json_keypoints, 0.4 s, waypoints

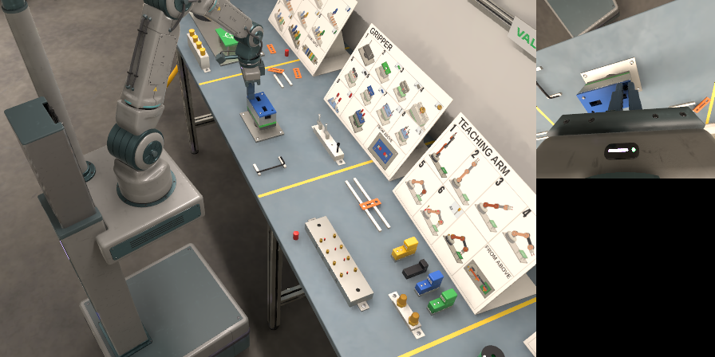R 499 128 104, 0 0 -100, 40 91 0, 9. Base. Camera -222 -993 1160, 39 55 -74, 82 -58 0
{"arm": {"points": [498.3, 128.6, 223.8, 493.0, 115.3, 103.8, 504.6, 141.5, 103.8]}, "base": [0.0, 0.0, 0.000]}

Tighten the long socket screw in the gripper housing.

{"arm": {"points": [497.3, 127.9, 223.8, 488.0, 126.8, 103.7, 508.2, 130.5, 103.9]}, "base": [0.1, 0.0, -0.001]}
